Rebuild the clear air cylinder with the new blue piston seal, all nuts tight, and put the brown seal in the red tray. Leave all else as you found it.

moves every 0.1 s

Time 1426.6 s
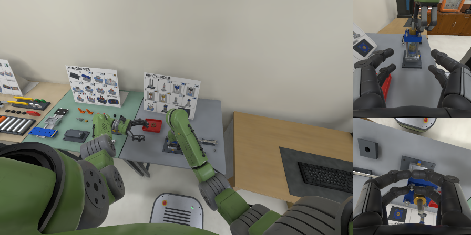C554 R502671329500600500401500489000t518492629i518506629m482511630r482487631e536633264 L453668348595526485485500401073t518544647i518456647m482457647r482544646e428616297

Rm500506500r500497500
R501500499
Rm500502500r500498500
hold
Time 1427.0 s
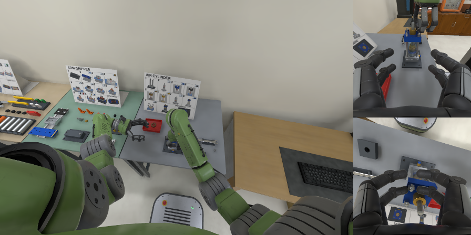C554 R502671329500600500401500489015t518485630i518516630m482516630r482484630e537633264 L453668348595526485485500401073t518544647i518456647m482457647r482544646e428616297

R503499500500489500500m500499500r500501500
R505499500500471500500r500501500
R507499501500457500500
R508499502500452500500
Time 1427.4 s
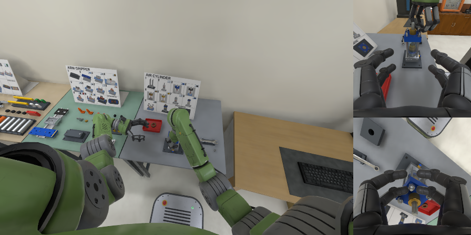C554 R503671330500600500411500455015t518485630i518516630m482515630r482485630e537631264 L453668348595526485485500401073t518544647i518456647m482457647r482544646e428616297

R507499504500451500500
R506500505500451500500
R504500504500462500500
R502500501500481500500
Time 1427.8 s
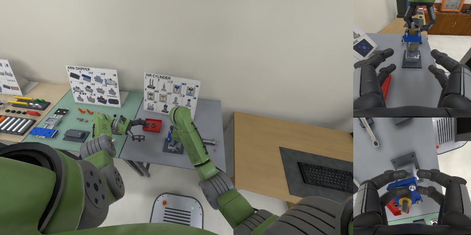C554 R506671332500600500459500409015t518485630i518516630m482515630r482485630e538629265 L453668348595526485485500401073t518544647i518456647m482457647r482544646e428616297

hold
R501499499
hold
Rt500505500i500495500m500495500r500505500
R501499498
